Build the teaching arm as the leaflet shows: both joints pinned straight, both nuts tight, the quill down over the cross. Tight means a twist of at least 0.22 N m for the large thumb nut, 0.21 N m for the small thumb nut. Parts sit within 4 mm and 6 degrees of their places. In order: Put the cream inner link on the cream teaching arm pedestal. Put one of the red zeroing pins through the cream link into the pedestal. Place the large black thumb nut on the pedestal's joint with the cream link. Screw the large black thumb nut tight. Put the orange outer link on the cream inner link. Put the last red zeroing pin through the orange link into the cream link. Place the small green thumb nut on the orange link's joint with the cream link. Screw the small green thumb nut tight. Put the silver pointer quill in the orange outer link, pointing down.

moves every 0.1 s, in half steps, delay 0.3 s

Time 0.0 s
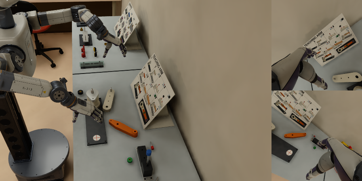C541 R455713443500600500598500519096t515488623i521606624m504606625r487607622l472604602e361627413 L480694552500600500402500480096t515512623i521394624m504394625r487393622l472396602e419665621

hold
B500495500
B500483500
B500467500
B500454500
B500447500
B500447499
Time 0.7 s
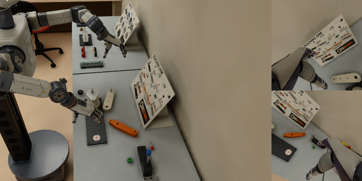C541 R455712441500600499598500519096t515488623i521606624m504606625r487607622l472604602e362627410 L480694550500600499402500480096t515512623i521394624m504394625r487393622l472396602e420665618

B500453499
B500465500
B500480501
hold
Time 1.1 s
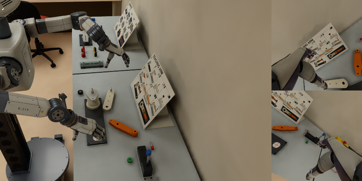C541 R460714415499600500598500519096t515488623i521606624m504606625r487607622l472604602e366627389 L485695524500600500402500481096t515512623i521394624m504394625r487393622l472396602e424665596

hold
hold
hold
hold
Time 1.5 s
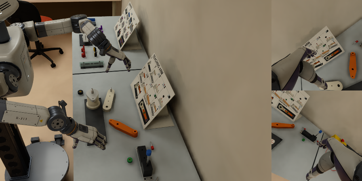C541 R461713408499600500598500519096t515488623i521606624m504606625r487607622l472604602e368627379 L486694517500600500402500480096t515512623i521394624m504394625r487393622l472396602e426665586

hold
hold
hold
hold
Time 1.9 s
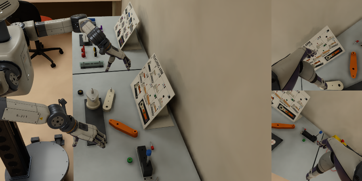C541 R461713409500600500598500519096t515488623i521606624m504606625r487607622l472604602e368627379 L486694518500600500402500480096t515512623i521394624m504394625r487393622l472396602e426665587

hold
hold
Li501500500r500507501l500501500
Li502500500m501500500r500533498l502518507
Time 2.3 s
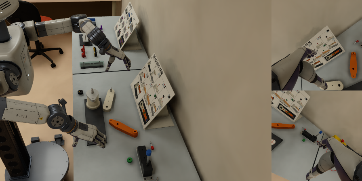C541 R461713409500600500598500519096t515488623i521606624m504606625r487607622l472604602e368627379 L486694518500600500402500480096t515512623i521394624m504394625r487393622l472396602e426665587

Lm502500500r502561474l505549500
Li502500500r502553453l507562474
Lr504528453l505541454
Lr502506474l503514463
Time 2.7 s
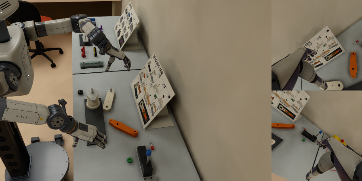C541 R461713409500600500598500519096t515488623i521606624m504606625r487607622l472604602e368627379 L486694518500600500402500480096t515512623i523395624m505394625r487418621l473408607e426665587

Lr500501492l500499483
Lr500499495l501499493
L493516510500502500500t500490501i500514501m500511500
L478548533500508500500t500488501i500515501m500512500l500500498
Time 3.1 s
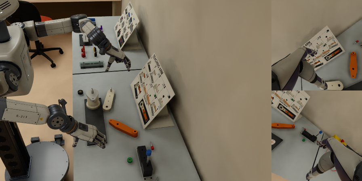C541 R461713409500600500598500519096t515488623i521606624m504606625r487607622l472604602e368627379 L486694518500600500402500480096t515512623i524395624m506394625r490460570l479462565e426665587

L469574553500512500500t500486501i500512500m500512500r500500499
L470584561500512500500t500495500m500505500
L472584560500512500500t500495500i500503500m500505500
L471584556500512500500t500499500i500501500m500501500e459540572
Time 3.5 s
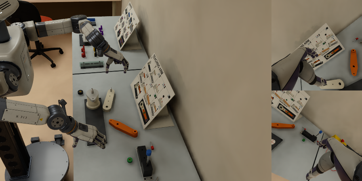C541 R461713409500600500598500519096t515488623i521606624m504606625r487607622l472604602e368627379 L483701522500600500401500484080t515502624i524409626m506404625r490459566l479461560e425668591

L469582553500512500500t500493500i500503500m500503500r500500499l500500499
L472582548501512502500t500498500i500501500m500501500r499500500l501500500
L477588542501512502500t500493500i500504500m500504500r500500499l501500499
L482594532500512500500t500501500i500499500m500502500r500500501l500500501
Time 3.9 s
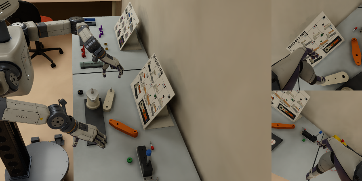C541 R461713409499600500598500519096t515488623i521606624m504606625r487607622l472604602e368628379 L477719535501600500400501493071t515496624i524412625m506409625r490460566l478461560e417679607

L487602520500512500500
L492604509500512500500e476544511
L497602503500510500500e484540501
L501592502500508500500e488538495
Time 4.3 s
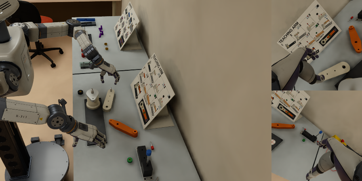C541 R461713409500600500598500519096t515488623i521606624m504606625r487607622l472604602e368628379 L472736542500600501400500501063t515491624i524414625m506413625r490460566l479461559e408689617

L502572501
L502534501499502498500
hold
hold
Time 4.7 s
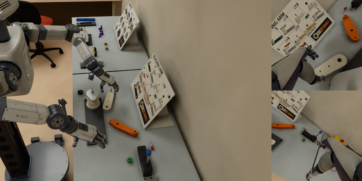C541 R461713409500600500598500519096t515488623i521606624m504606625r487607622l472604602e368627379 L471760544500600501400499510066t515494624i524412625m506413625r490460567l478461560e404698617

hold
L500500500
L501510502
L503532503499500502500
L503546503
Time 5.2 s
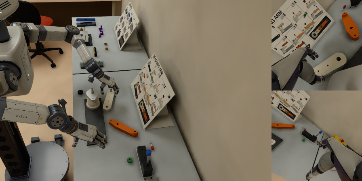C541 R461713409500600500598500519096t515488623i521606624m504606625r487607622l472604602e368627379 L471762544501600500401501510066t515494624i524412625m506413625r490460567l478461560e403700617

L502546501
L502538499
L502528499
L500518500
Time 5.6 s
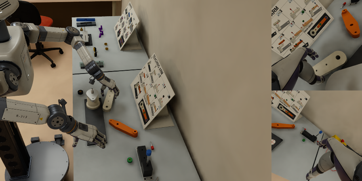C541 R461713409500600500598500519096t515488623i521606624m504606625r487607622l472604602e368627379 L472768544499600500401499510066t515494624i524412625m506413625r490460567l478461560e403703616

hold
hold
hold
hold
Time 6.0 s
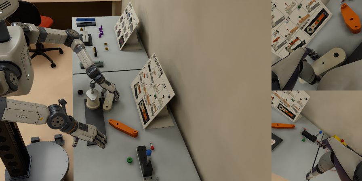C541 R461713409500600500598500519096t515488623i521606624m504606625r487607622l472604602e368627379 L472775544499600500401499510066t515494624i524412625m506413625r490460567l478461560e402706615

Lt500496500i500505500m500505500
Lt500495500
Li500505500m500505500
Lt500496500i500505500m501505500
Lt500496500i500505500m501505500
Lt500496500i500505500m500505500
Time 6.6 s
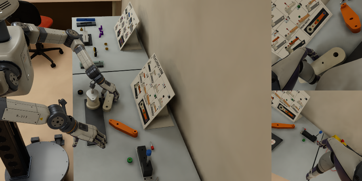C541 R461713409500600500598500519096t515488623i521606624m504606625r487607622l472604602e368627379 L472775544500600500401500510060t515491624i524416625m506416625r490460567l478461560e402706615

Lt500501500i500505500m500505500
Li500505500m500505500
Li500505500m500505500
Lt500495500i500501500m500502500r500500499l501500499
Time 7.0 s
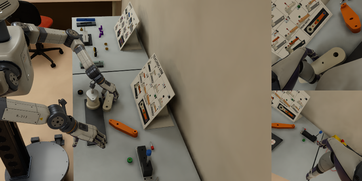C541 R461713409500600500598500519096t515488623i521606624m504606625r487607622l472604602e368627379 L472775544500600500401500510050t515487624i524422625m507422625r490460567l478461560e402706615

Lt500488499i499503499m500503499r500500497l501500497
Lt501482498i499505499m500505498
Lt501485498i499506499r500500497l501500497
L500494500t501484498i499508499m499508498r500500497l501500497
